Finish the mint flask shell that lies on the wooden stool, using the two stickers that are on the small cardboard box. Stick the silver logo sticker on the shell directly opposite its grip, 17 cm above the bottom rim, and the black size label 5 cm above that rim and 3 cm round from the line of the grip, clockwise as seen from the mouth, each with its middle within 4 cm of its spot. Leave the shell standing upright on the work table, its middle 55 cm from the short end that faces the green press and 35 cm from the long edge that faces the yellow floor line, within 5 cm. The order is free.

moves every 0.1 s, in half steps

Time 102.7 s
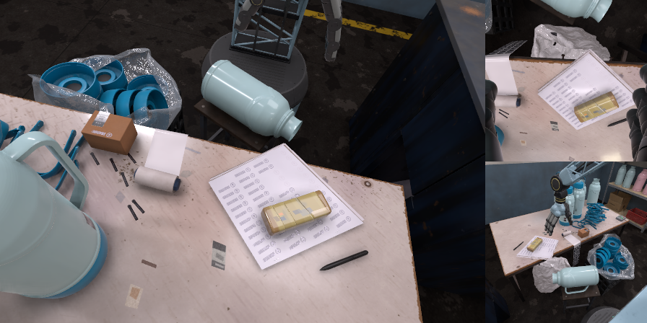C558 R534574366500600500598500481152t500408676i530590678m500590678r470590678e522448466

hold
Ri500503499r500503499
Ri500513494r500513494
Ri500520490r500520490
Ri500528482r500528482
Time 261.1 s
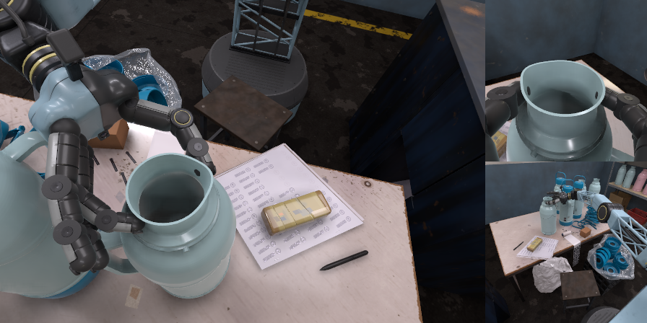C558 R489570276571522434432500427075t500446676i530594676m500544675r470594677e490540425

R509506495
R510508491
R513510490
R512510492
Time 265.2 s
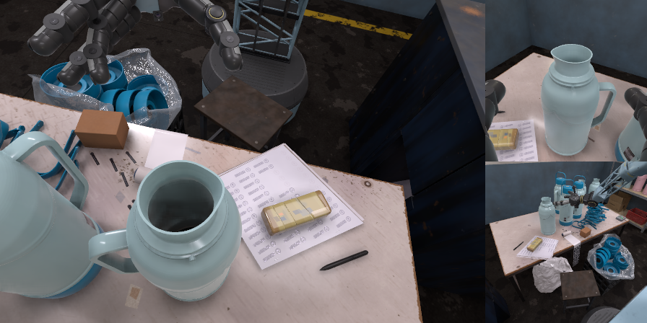C558 R485558317523527407403502476140t500417676i530625657m500580678r470625657e496461462

R487542570517532500500
R484550567519532501500
R483552564521532502500
R484554562522530500500
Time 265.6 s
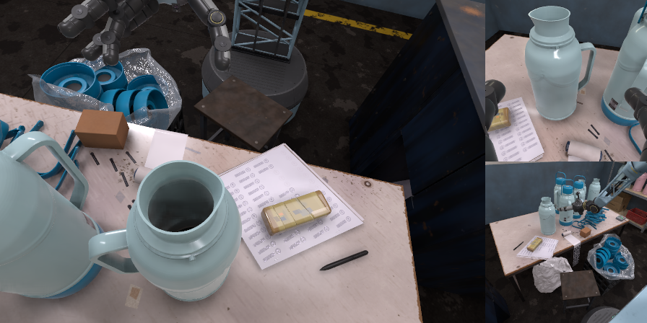C558 R481569333501539408400503500140t500417676i530625657m500580678r470625657e505453466

R484554562522530500500
R483560564522530498500
R484564567524530499500
R485570569525528497500e553496480
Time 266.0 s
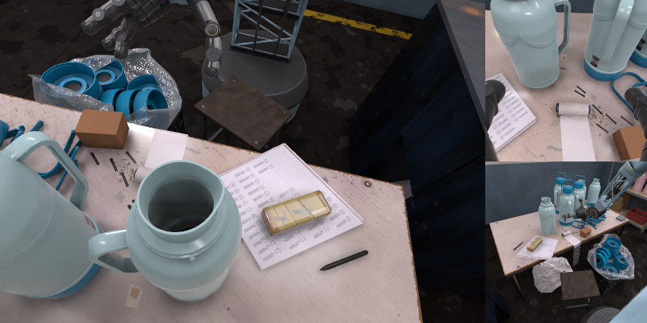C558 R478582347484553417402503521140t500417676i530625657m500580678r470625657e514450466

R487572570525524497500e544502476
R488576568526520495500e528506479
R488578568526516493500e513512479
R493580566527512491500e499516480
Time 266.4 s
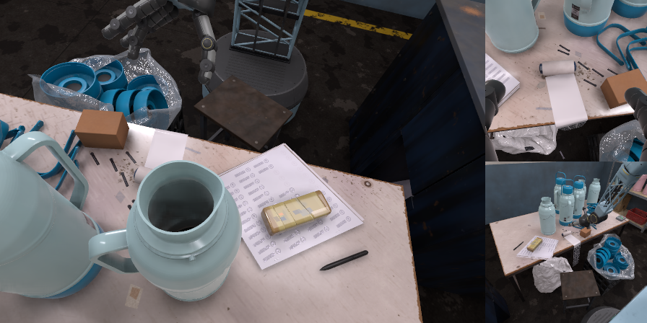C558 R475598363475568431406502535140t500417676i530625657m500580678r470625657e520451462

R494578564525510491500e490518481
R493580566525508491500
R495582567526508489500
R495578567524508488500
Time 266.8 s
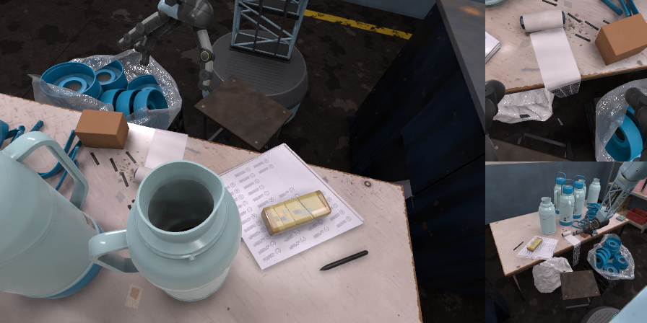C558 R474615377477580445409502541140t500417676i530625657m500580678r470625657e516455458

R494576564523508490500
R494568558523506492500
R495560550520506493500
R496548542516504493500
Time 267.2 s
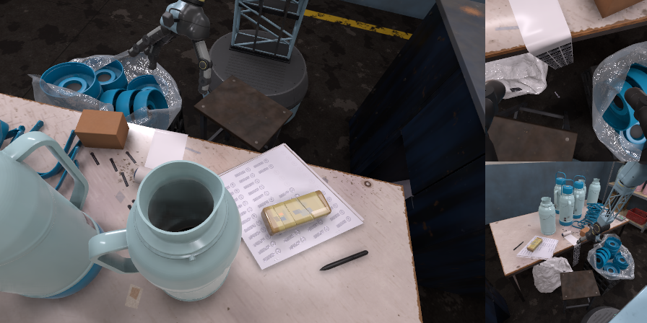C558 R473630390480589460411501546140t500417676i530625657m500580678r470625657e510461454

R499540536513504494500
R499530525510502496500
R499522519508502497500
hold
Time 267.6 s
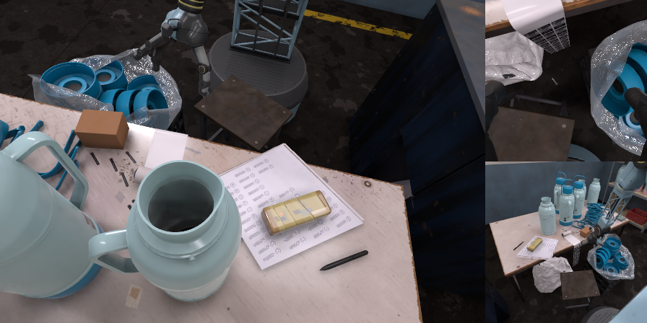C558 R473637396482592466412500548140t500417676i530625657m500580678r470625657e506465452

R499502502
R500500500
hold
Rt500502500i500499501m500499500r500499501
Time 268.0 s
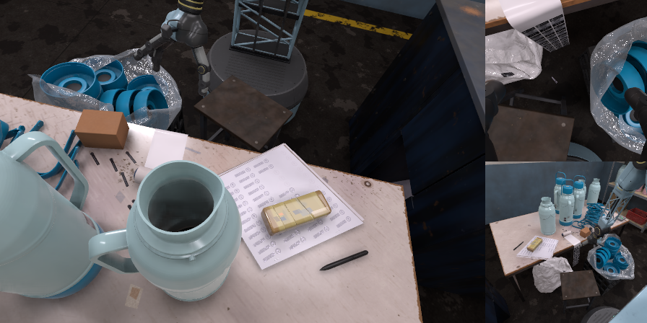C558 R472638397482593467412500548140t500417676i530625657m500580678r470625657e506465452

Rt500522507i500489509m500492504r500489509
Rt500557511i500446530m500470510r500446530
Rt500590502i500409533m500444511r500410533
Rt500610478i500401522m500442507r500401522
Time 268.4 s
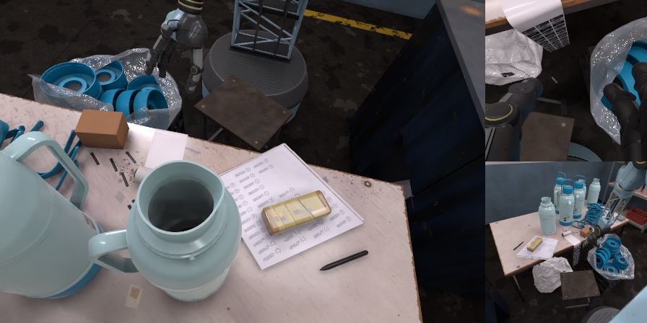C558 R472638397482593467412500548048t500474687i530566688m500546689r470566688e506465452

Rt500590469m500459502
Rt500554474i500463498m500483500r500463498
Rm500489499
Rt500512493i500492495m500479494r500492495
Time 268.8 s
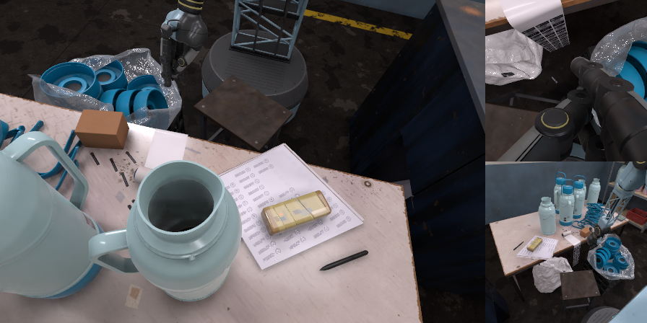C558 R472638397482593467412500548000t500523675i530513689m500539692r470513689e506465452

Rt500500498i500492480m500471479r500492480
Rt500487501i500498458m500472455r500498458
Rt500478502i500506450m500477445r500504450
Rt500480503i500512463m500477455r500511466
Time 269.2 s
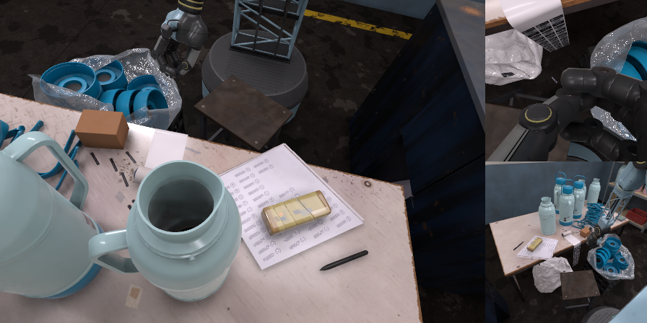C558 R472638397482593467412500548000t500513673i530506643m500528659r470505643e506465452

Rt500482507m500476462
Rt500493500i500506495r500506497
Rt500494500m500500495r500504496
Rm500500497
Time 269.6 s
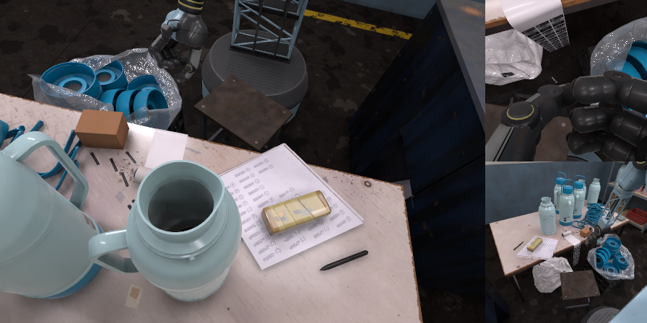C558 R472638397482593467412500548000t500502675i530514633m500515634r470513634e506465452

R501500498506502496500t500497501
R501502496514504493500m500500499
R502502494520508488500
R504504495523510485500
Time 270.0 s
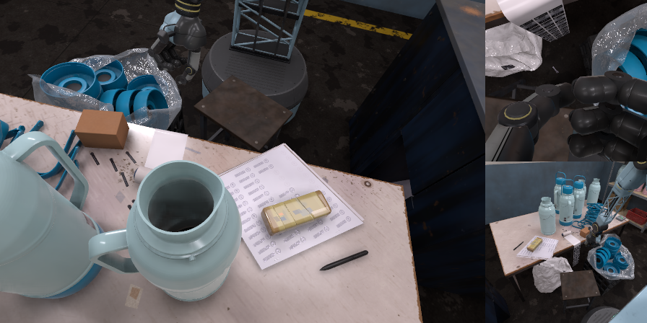C558 R473638396487597477415500552000t500500676i530515633m500514632r470515632e505465453

R504504495526514482500
R504504495524518484500e472520495
R507504494516524487500
R503502497510530491500
